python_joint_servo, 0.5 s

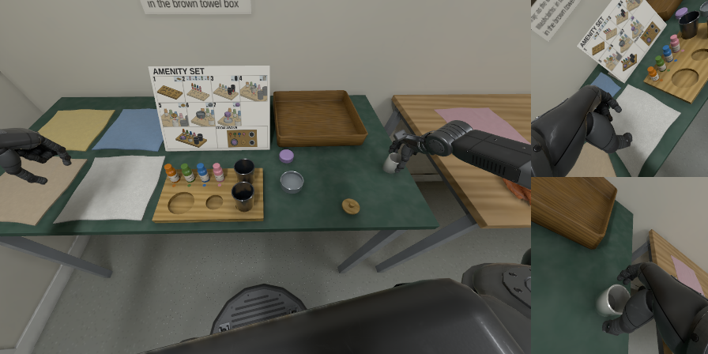R joints 54 82 -75 85 60 -38 44, 453 -582 50, 0 0 -100, 91 -42 0, 81, tips 15 -1 124, 24 95 125, 6 95 126, -10 40 66, -21 39 59. L joints 38 64 -12 95 83 -83 -20, 467 408 224, 0 0 -100, -82 57 0, 27, tips 15 -18 124, 16 -76 125, 6 -43 74, -10 -40 66, -21 -39 60. Torso joints 330. Base. Head -12 52. Camera 72 -16 593, 59 -13 -80, -21 -98 0
right.servo_j([0.950, 1.433, -1.304, 1.481, 1.056, -0.664, 0.768])
right.gripper.move(0.081)
right.move_thumb(0.015, -0.001, 0.124)
right.move_index(0.024, 0.095, 0.125)
right.move_middle(0.006, 0.095, 0.126)
right.move_ring(-0.010, 0.040, 0.066)
right.move_little(-0.021, 0.039, 0.059)
left.servo_j([0.659, 1.115, -0.209, 1.667, 1.451, -1.451, -0.356])
left.gripper.move(0.027)
left.move_thumb(0.015, -0.018, 0.124)
left.move_index(0.016, -0.076, 0.125)
left.move_middle(0.006, -0.043, 0.074)
left.move_ring(-0.010, -0.040, 0.066)
left.move_little(-0.021, -0.039, 0.060)
torso.move(0.330)
base.move(0.000, 0.000, 0.000)
head.move(-0.209, 0.909)

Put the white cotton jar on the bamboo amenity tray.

right.gripper.move(0.062)
right.move_thumb(0.015, 0.009, 0.124)
right.move_index(0.024, 0.085, 0.125)
right.move_middle(0.006, 0.086, 0.126)
right.move_little(-0.021, 0.039, 0.060)
